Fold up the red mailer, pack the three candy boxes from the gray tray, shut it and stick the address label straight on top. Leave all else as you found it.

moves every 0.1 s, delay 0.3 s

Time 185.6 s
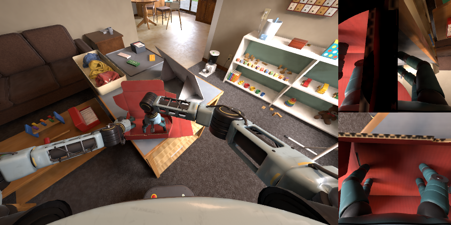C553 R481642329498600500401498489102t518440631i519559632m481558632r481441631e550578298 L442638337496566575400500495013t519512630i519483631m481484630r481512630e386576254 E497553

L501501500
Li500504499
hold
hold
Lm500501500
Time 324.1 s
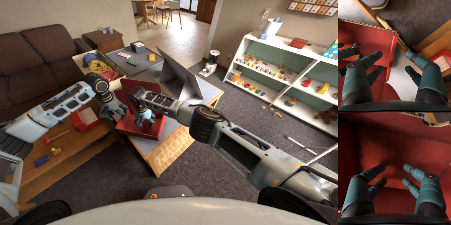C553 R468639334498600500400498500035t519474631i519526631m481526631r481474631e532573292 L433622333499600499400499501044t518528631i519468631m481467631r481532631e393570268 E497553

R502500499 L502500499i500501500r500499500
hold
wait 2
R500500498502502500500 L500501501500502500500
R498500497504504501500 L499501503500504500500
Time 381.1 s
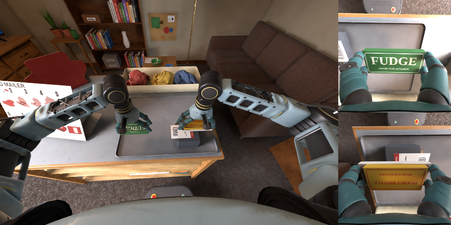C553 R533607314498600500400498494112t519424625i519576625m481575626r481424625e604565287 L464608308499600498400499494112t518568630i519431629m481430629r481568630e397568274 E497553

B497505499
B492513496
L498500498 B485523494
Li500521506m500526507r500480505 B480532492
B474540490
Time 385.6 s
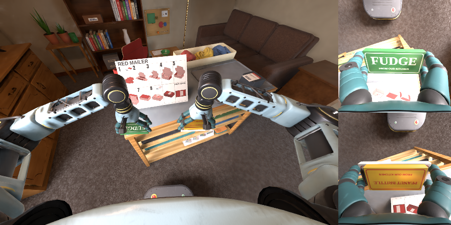C553 R533607314498600500400498494112t519424625i519575625m481575626r481424625e606565289 L464608308499600498400499494112t518568630i519431629m481430629r481568630e400568275 E497553

B495519496
B497512497
hold
B499504497
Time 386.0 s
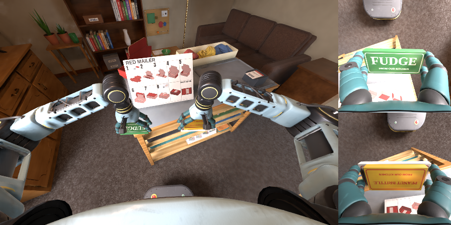C553 R533607314498600500400498494112t519424625i519575625m481575626r481424625e606565288 L464608308499600498400499494112t518568630i519431629m481430629r481568630e399568275 E497553

B499508492
B498515486
B498522480
B497528474
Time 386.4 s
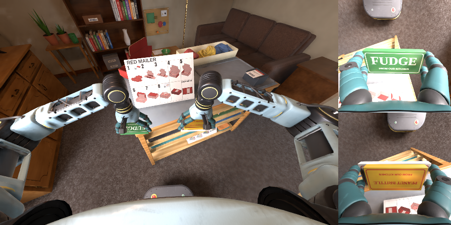C553 R532607314498600500400498494112t519424625i519575625m481575626r481424625e603565287 L463608308499600498400499494112t518568630i519431629m481430629r481568630e397568274 E497553

B497534469
B496539464
B496545459
B496550455
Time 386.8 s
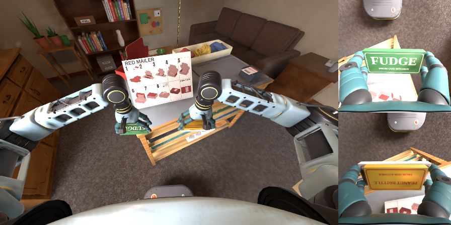C553 R532607314498600500400498494112t519424625i519575625m481575626r481424625e604565289 L463608308499600498400499494112t518568630i519431629m481430629r481568630e398568273 E497553

B496554451
B495558447
B495562443
B495565440
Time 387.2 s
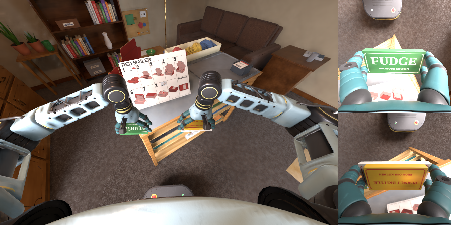C553 R532607314498600500400498494112t519424625i519575625m481575626r481424625e605565290 L463608308499600498400499494112t518568630i519431629m481430629r481568630e398568273 E497553

B495568438
B495570436
B495572434
B496573432
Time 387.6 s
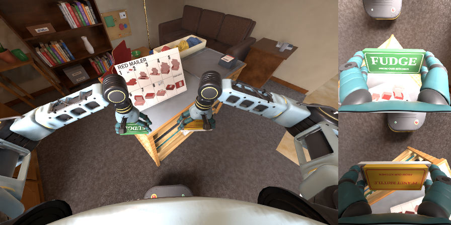C553 R532607314498600500400498494112t519424625i519575625m481575626r481424625e605565290 L463608308499600498400499494112t518568630i519431629m481430629r481568630e399568273 E497553

B495574432
B495574432
B495574433
B495573434
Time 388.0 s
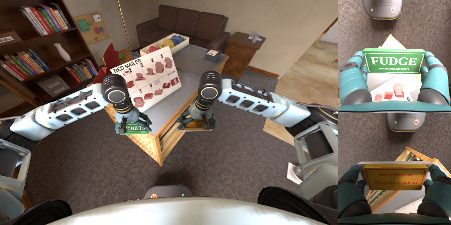C553 R532607314498600500400498494112t519424625i519575625m481575626r481424625e606565291 L464608308499600498400499494112t518568630i519431629m481430629r481568630e399568273 E497553

B495571435
B495569437
B496566439
B496563442
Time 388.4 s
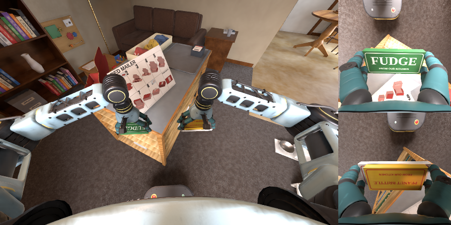C553 R533607314498600500400498494112t519424625i519575625m481575626r481424625e606565291 L464608308499600498400499494112t518568630i519431629m481430629r481568630e399568273 E497553

B496560445
B495556449
B495551453
B496546458
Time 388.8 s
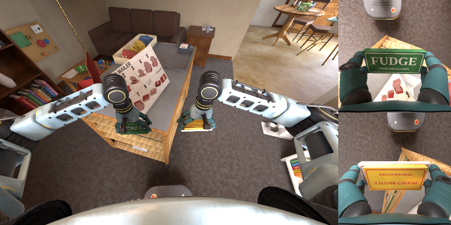C553 R533607314498600500400498494112t519424625i519575625m481575626r481424625e606565290 L464608308499600498400499494112t518568630i519431629m481430629r481568630e399568273 E497553

B496541463
B497535468
B497529472
B498524478
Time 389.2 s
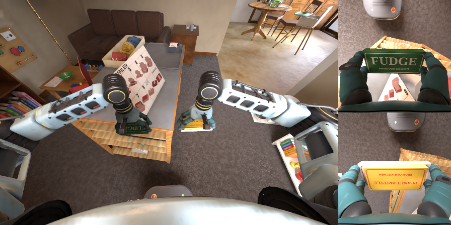C553 R533607314498600500400498494112t519424625i519575625m481575626r481424625e605565289 L464608308499600498400499494112t518568630i519431629m481430629r481568630e399568274 E497553

B498518484
B499511490
Lt500484505i500520506r500481505 B499505495
B499504498
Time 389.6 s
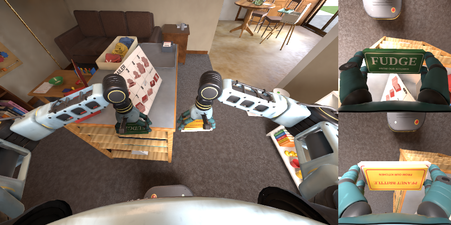C553 R533607314498600500400498494112t519424625i519575625m481575626r481424625e605565288 L464608308499600498400499494112t518568630i519431629m481430629r481568630e398568274 E497553

B499508498
B499514496
B499522495
B498529493
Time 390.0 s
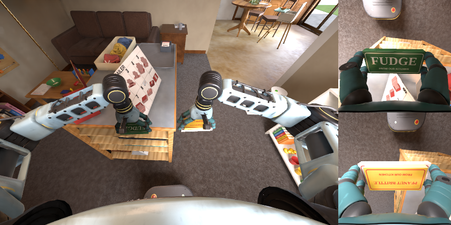C553 R532607314498600500400498494112t519424625i519575625m481575626r481424625e604565287 L463608308499600498400499494112t518568630i519430629m481430629r481567630e397568274 E497553

B498535491
Ri500480507 B497540489
B497546488
B497551487
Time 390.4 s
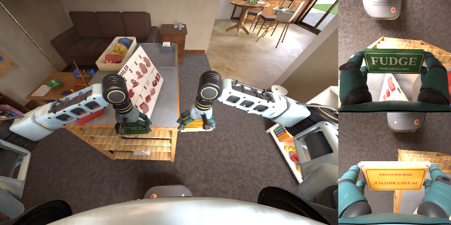C553 R532607314498600500400498494112t519424625i519575625m481575626r481424625e605565288 L463608308499600498400499494112t518568630i519430629m481430629r481567630e398568274 E497553

B497555486
B496560485
B496564483
B496567482
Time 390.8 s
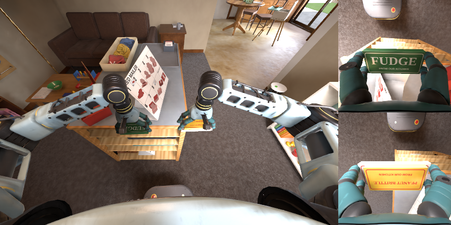C553 R532607314498600500400498494112t519424625i519575625m481575626r481424625e605565288 L463608308499600498400499494112t518568630i519430629m481430629r481567630e399568274 E497553

B496569482
B496571482
B496573481
B496573481
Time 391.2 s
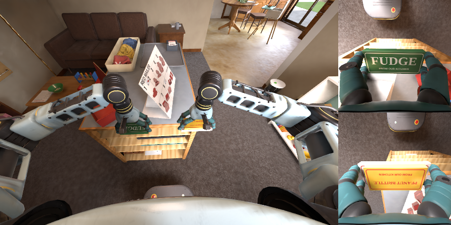C553 R532607314498600500400498494112t519424625i519575625m481575626r481424625e607565288 L463608308499600498400499494112t518568630i519430629m481430629r481567630e400568274 E497553

B496573481
B496573481
B496572482
B496570482
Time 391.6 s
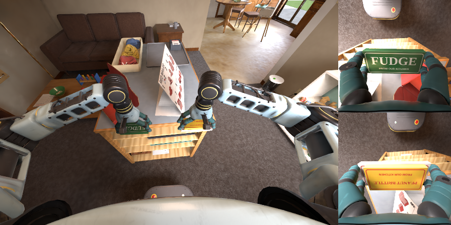C553 R533607314498600500400498494112t519424625i519575625m481575626r481424625e607565288 L464608308499600498400499494112t518568630i519430629m481430629r481567630e400568274 E497553

B496567483
B496564483
B496561484
B497557485
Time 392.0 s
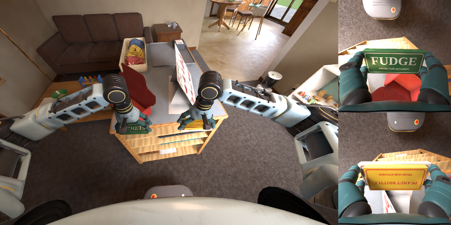C553 R533607314498600500400498494112t519424625i519575625m481575626r481424625e607565289 L464608308499600498400499494112t518568630i519430629m481430629r481567630e400568274 E497553

B497552487
B497547488
B497542489
B498536490
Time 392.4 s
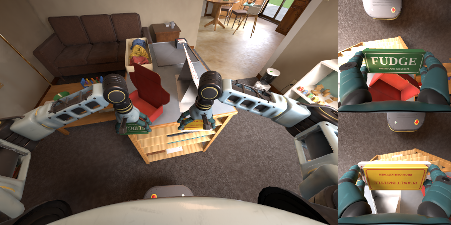C553 R533607314498600500400498494112t519424625i519575625m481575626r481424625e607565288 L464608308499600498400499494112t518568630i519430629m481430629r481567630e400568275 E497553

B498530492
B498523494
B499516496
B500510498
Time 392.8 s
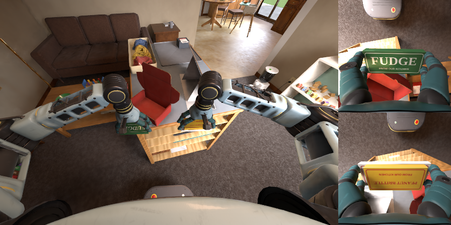C553 R533607314498600500400498494112t519424625i519575625m481575626r481424625e606565288 L464608308499600498400499494112t518568630i519430629m481430629r481567630e399568275 E497553

B500505498
B501506495
B503513488
B505523480
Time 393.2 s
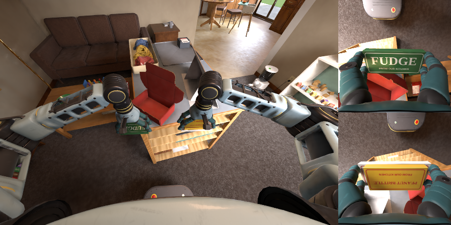C553 R533607314498600500400498494112t519424625i519575625m481575626r481424625e605565287 L464608308499600498400499494112t518568630i519430629m481430629r481567630e398568275 E497553

B508532472
B510540465
B512547458
B514553453
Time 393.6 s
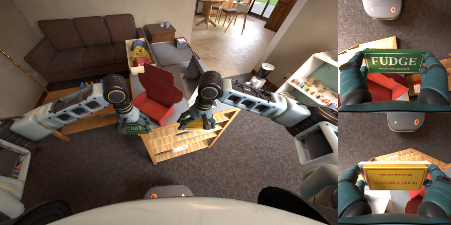C553 R532607314498600500400498494112t519424625i519575625m481575626r481424625e603565288 L463608308499600498400499494112t518568630i519430629m481430629r481567630e397568273 E497553

B516558448
B517562444
B518566441
B518568439
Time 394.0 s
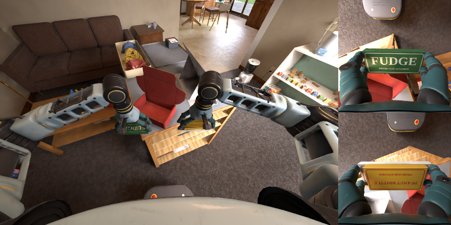C553 R532607314498600500400498494112t519424625i519575625m481575626r481424625e605565289 L463608308499600498400499494112t518568630i519430629m481430629r481567630e399568272 E497553

B519569438
Lm500527507r500482505 B519569438
B519568439
B518565442
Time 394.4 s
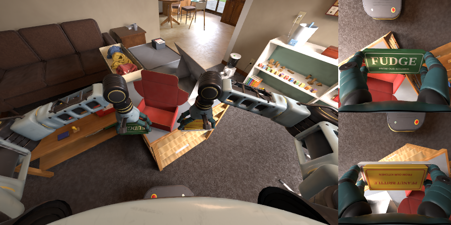C553 R533607314498600500400498494112t519424625i519575625m481575626r481424625e606565289 L464608308499600498400499494112t518568630i519430629m481430629r481567630e399568272 E497553

B517561445
B515556449
B513550455
B511544461
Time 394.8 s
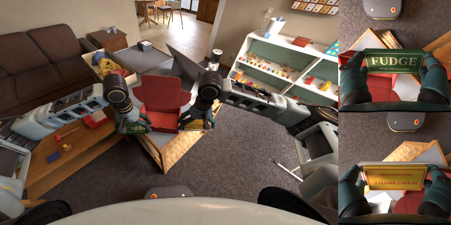C553 R533607314498600500400498494112t519424625i519575625m481575626r481424625e606565289 L464608308499600498400499494112t518568630i519431629m481430629r481568630e400568272 E497553

B509536468
B507528474
B505520482
B502511490
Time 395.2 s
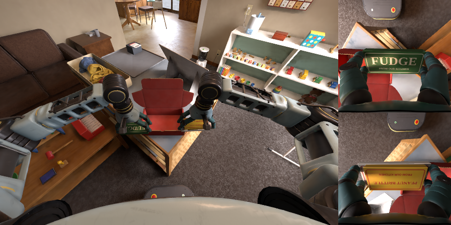C553 R533607314498600500400498494112t519424625i519575625m481575626r481424625e606565288 L464608308499600498400499494112t518568630i519431629m481430629r481568630e399568273 E497553

hold
hold
hold
hold
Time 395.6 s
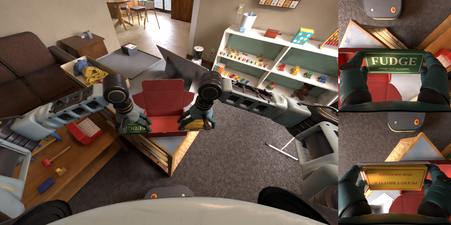C553 R533607313498600500400498494112t519424625i519575625m481575626r481424625e605565287 L464608308499600498400499494112t518568630i519431629m481430629r481568630e398568274 E497553

hold
hold
hold
hold
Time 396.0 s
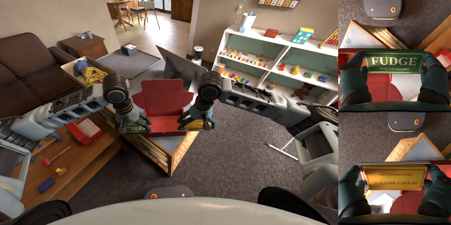C553 R532607314498600500400498494112t519424625i519575625m481575626r481424625e603565287 L463608308499600498400499494112t518568630i519431629m481430629r481568630e397568274 E497553

R502500500 L509501503
R504500501 L517501509
R506500503i500479508m500482507 L530503516
R509501505 L539504521e535497528
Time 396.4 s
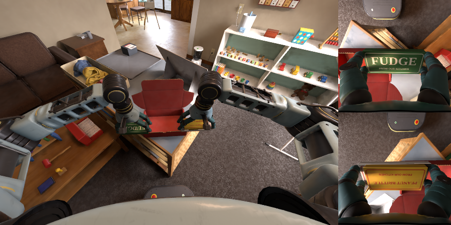C553 R532607314498600500400498494112t519424625i519575625m481575626r481424625e604565287 L464608308499600498400499494112t518568630i519431629m481430629r481568630e397568274 E497553

R510500506 L543506522e537492529
R511500506 L542508522
R510500505 L539510520
R510500505 L536512518
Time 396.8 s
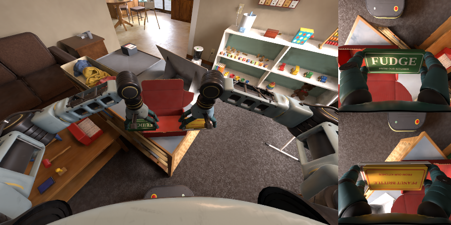C553 R535607315498600500400498494112t519424625i519575625m481575626r481424625e605565286 L473609314499600497400499494112t518568630i519431629m481430629r481567630e404569281 E497553

R510500505 L535516516
R510500506 L533520515
R510500506 L528529512
R510501506 L522537509
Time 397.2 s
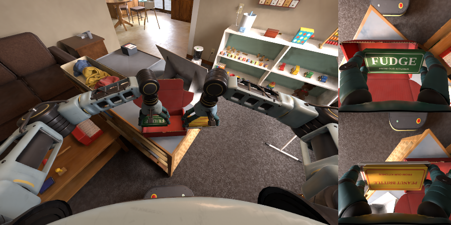C553 R538607317498600500400498494112t519424625i519575625m481575626r481424625e606564285 L486612321499600497400499494112t518568630i519431629m481430629r481567630e417567288 E497553

R510501506 L513543504
R509500506 L505545501
R507500505 L501540499
R506500503 L499533499
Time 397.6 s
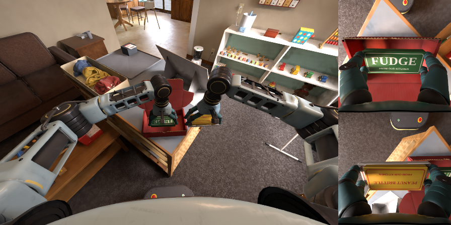C553 R541607320498600500400498494112t519424625i519575625m481575626r481424625e608564283 L495622325499600497400498494112t518568630i519431629m481430629r481567630e427570291 E497553

L499521499
R502500500
hold
hold
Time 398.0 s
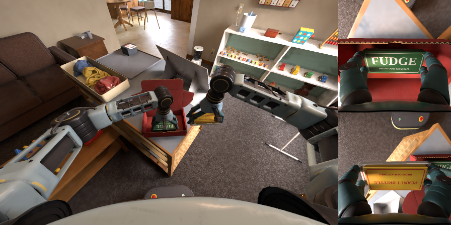C553 R544607321498600500400498494112t519424625i519575625m481575626r481424625e609563282 L496634325499600498400499494112t518568630i519431629m481430629r481567630e429576290 E497553

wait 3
R498500499
hold
R498500498
hold
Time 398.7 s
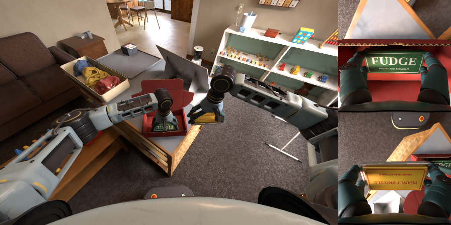C553 R544607322498600500400498494112t519424625i519575625m481575626r481424625e610563282 L496636326499600498400499494112t518568630i519431629m481430629r481567630e429577289 E497553

hold
hold
L499504499
L499508499
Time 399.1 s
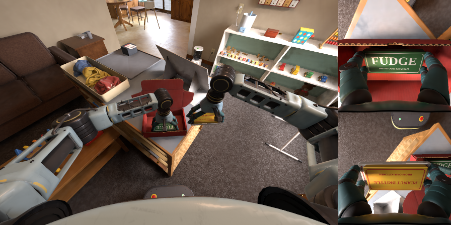C553 R544607322498600500400498494112t519424625i519575625m481575626r481424625e609563282 L496636326499600498400499494112t518568630i519431629m481430629r481567630e429577289 E497553

L499511499
L499511500e502499500
L500511500
R499500499 L500511500
hold
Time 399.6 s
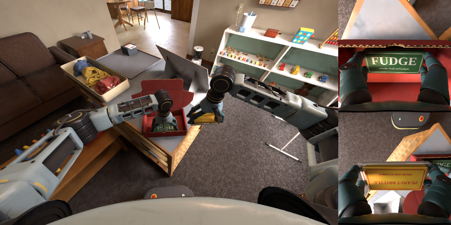C553 R544607322498600500400498494112t519424625i519575625m481575626r481424625e609563282 L496638326499600498400499494112t518568630i519431629m481430629r481567630e429577289 E497553

hold
hold
L499502499t500488504i500515505m500521506r500487504
Lt500496502i500505502m500507503r500496502
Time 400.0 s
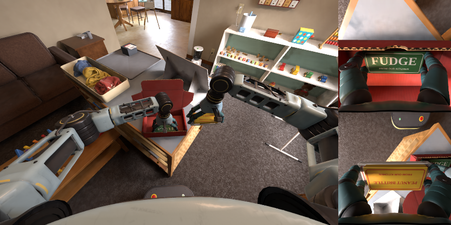C553 R544608322498600500400498494112t519424625i519575625m481575626r481424625e609564282 L496642326499600498400499494112t518568630i519431629m481430629r481568630e430578289 E497553

Lt500501499i500499499m500499499r500501499
Lt500503498i500497498m500497498r500503498
Lt500505497i500495497m500495497r500505497
Lt500510493i500490493m500491493r500510493
Lt500508495i500493496m500493496r500508495
Li500496498m500496498
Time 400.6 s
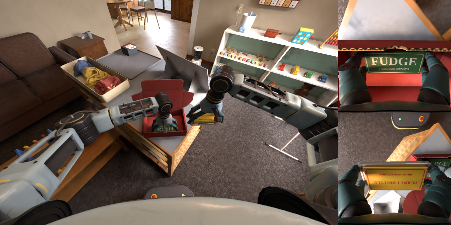C553 R544608322498600500400498494112t519424625i519575625m481575626r481424625e609564282 L496642326499600498400499494112t518570628i519428627m481428627r481570629e430578289 E497553

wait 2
L499499499
L499493499
L499485499
L500474499
